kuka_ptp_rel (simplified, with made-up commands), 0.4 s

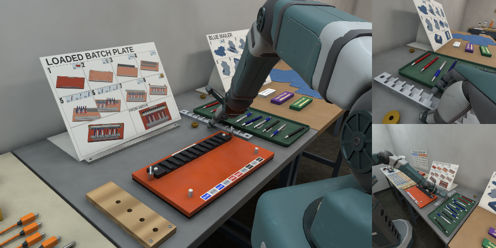R joints 107 75 63 -8 50, -127 -753 16, 34 -48 -81, -81 -59 1, 24, tips 15 19 124, 16 73 125, 6 43 74. Torso joints 727. Base. Camera 305 129 460, -31 -85 -42, -94 32 5

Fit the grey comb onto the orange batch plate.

PTP_REL {A1 0.01, A2 -0.05, A3 0.01, A4 0.19, A5 0.42}
GRIP(18.7)
SET_thumb({thumb_x -0.1, thumb_y 5.3, thumb_z 0.0})
SET_index({index_x -0.6, index_y -1.8, index_z 0.0})
